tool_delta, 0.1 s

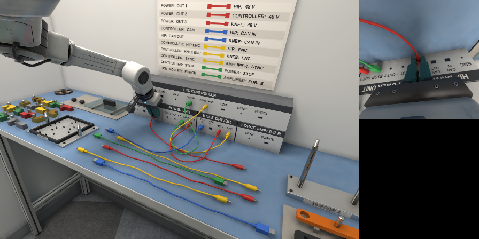R -89 365 798, 23 86 45, -89 0 45, 11. Base. Camera 407, 2 44 90, 100 -4 0

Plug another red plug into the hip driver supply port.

R501500500500500500516 B500500500
